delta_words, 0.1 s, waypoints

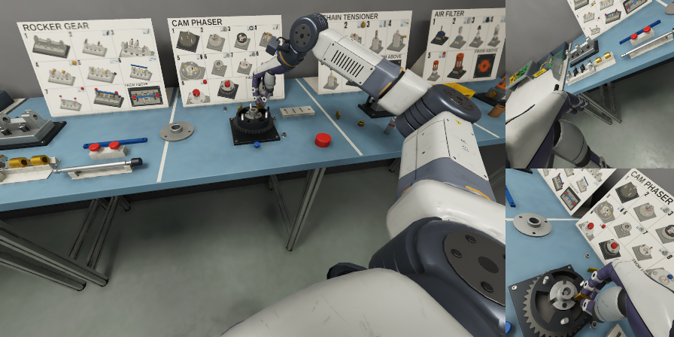R 29 294 584, -10 99 -9, -69 0 72, 1, tips 15 40 124, 24 55 125, 7 55 125, -10 42 56, -22 42 51. L -522 220 17, 0 100 0, 51 0 -86, 96, tips 15 12 123, 21 -106 124, 4 -106 125, -13 -107 122, -28 -104 102. Base. Head -31 46. Camera 384, 0 72 70, 100 0 0

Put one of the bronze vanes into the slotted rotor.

R down 3 near 2 tipaway 2 cw 3 tipleft 2 close 1t502519493i498491496m499491496r500500500l501499500 L right 1 B500500500 E502500
